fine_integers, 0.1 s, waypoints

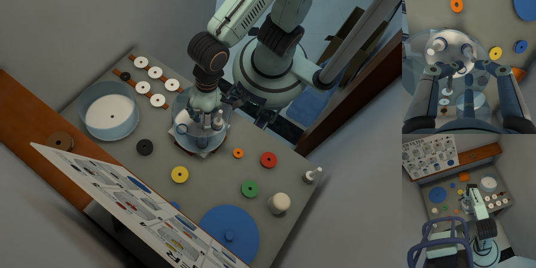R 378 -7 166, 14 14 -98, 96 -25 10, 24, tips 0 -20 146, 18 11 147, -17 10 146. Base. Camera 713 192 916, -36 -22 -91, -62 79 6
37770,-672,16622,-24428,-19128,-3008,2432,0,-2006,14622,1758,1052,14659,-1737,979,14636,0,0,0

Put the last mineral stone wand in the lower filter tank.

37152,114,19622,-24347,-19162,-2919,2544,0,-2042,14585,1824,1035,14655,-1748,971,14582,26,47,0
